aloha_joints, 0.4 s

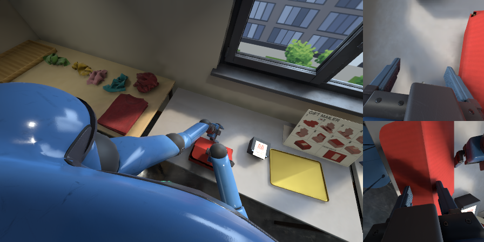R joints -35 -4 105 -8 -88 -57, 410 -25 943, 26 1 -97, 97 1 26, 52. L joints -16 29 34 38 -39 -104, 615 -26 845, 35 -50 -80, -92 -2 -39, 94. Torso joints 834. Base. Camera 93 30 1746, 48 23 -85, 43 -90 0
[-0.279, 0.513, 0.585, 0.660, -0.675, -1.820, 1.00, -0.610, -0.068, 1.832, -0.145, -1.542, -0.988, 0.55, 0.834, 0.000, 0.000, 0.000]

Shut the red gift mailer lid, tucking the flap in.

[-0.278, 0.517, 0.577, 0.662, -0.673, -1.824, 1.00, -0.640, -0.105, 1.825, -0.198, -1.439, -0.947, 0.55, 0.834, 0.000, 0.000, 0.000]
